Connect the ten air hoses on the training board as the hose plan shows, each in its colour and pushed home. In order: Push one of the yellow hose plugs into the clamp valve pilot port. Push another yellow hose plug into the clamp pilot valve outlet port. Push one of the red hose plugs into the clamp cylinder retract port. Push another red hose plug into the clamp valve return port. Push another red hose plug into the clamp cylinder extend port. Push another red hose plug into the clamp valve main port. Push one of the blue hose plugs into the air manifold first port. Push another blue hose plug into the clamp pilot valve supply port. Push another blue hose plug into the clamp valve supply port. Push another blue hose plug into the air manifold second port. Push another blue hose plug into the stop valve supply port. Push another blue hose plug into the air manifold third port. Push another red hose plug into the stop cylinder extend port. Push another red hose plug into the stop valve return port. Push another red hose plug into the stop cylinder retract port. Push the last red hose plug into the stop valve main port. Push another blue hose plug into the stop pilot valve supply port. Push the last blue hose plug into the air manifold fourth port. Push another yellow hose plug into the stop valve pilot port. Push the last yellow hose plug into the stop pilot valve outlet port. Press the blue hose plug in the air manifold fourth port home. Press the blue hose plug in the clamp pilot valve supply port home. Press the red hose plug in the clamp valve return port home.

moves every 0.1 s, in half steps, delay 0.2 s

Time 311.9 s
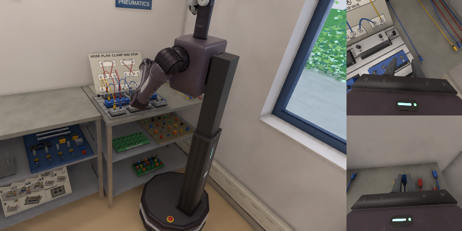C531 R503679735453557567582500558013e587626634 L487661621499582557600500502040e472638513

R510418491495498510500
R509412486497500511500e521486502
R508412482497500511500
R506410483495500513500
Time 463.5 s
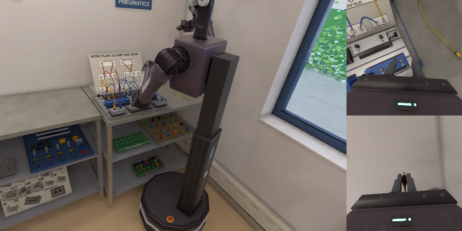C531 R519576732439539569578542546013e596601647 L487663625494582557599500511040e474639515

hold
hold
hold
hold
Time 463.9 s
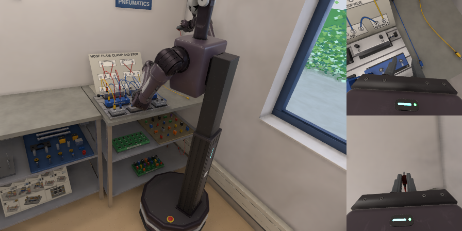C531 R519576732439539569578542546013e596601647 L487663625494582557599500511040e474639515

hold
hold
hold
hold
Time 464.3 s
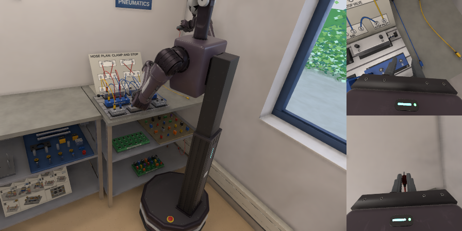C531 R519576732439539569578542546013e596601647 L487663625494582557599500511040e474639515

hold
hold
hold
hold
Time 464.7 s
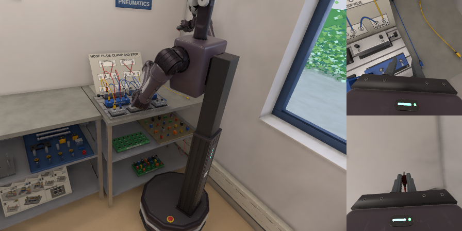C531 R519576732439539569578542546013e596601647 L487663625494582557599500511040e474639515

hold
hold
hold
hold
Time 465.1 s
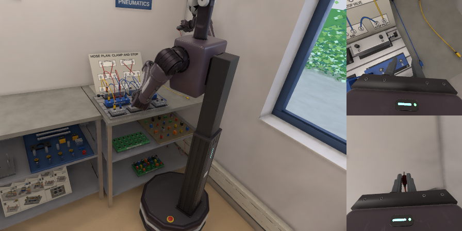C531 R519576732439539569578542546013e596601647 L487663625494582557599500511040e474639515

hold
hold
hold
hold
